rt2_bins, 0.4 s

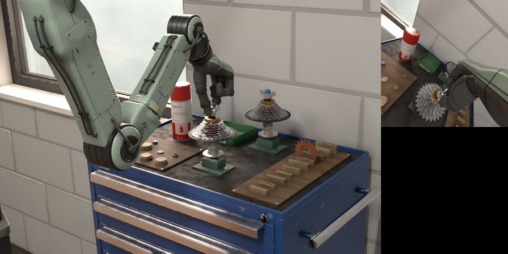R 548 259 169, 0 0 -100, 90 44 0, 8, tips 14 36 148, 21 75 149, 8 53 87, -13 49 78. Base. Camera -190 -1109 656, 42 85 -33, 89 -46 -5

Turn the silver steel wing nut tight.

0 128 129 128 128 128 111 233 128 128 128 128 128 128 128 128 128 128 128 128 128 128 128
